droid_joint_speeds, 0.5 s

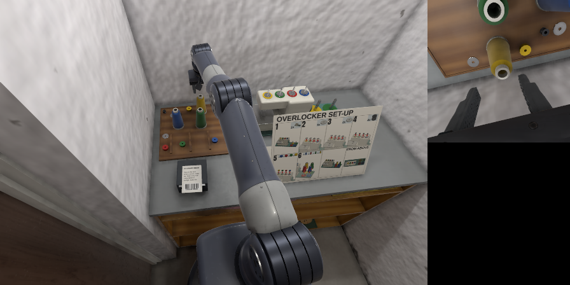R joints -8 80 16 -1 68 5, 799 101 163, 27 2 -96, -6 100 0, 58. Torso joints 591. Base. Head -7 54. Camera 15 145 817, 58 -8 -81, -13 -99 0

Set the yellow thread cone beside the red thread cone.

[-0.02, 0.07, -0.04, -0.01, -0.03, 0.01, 0.48, 0.000, 0.000, 0.000, 0.000, 0.00, 0.00]
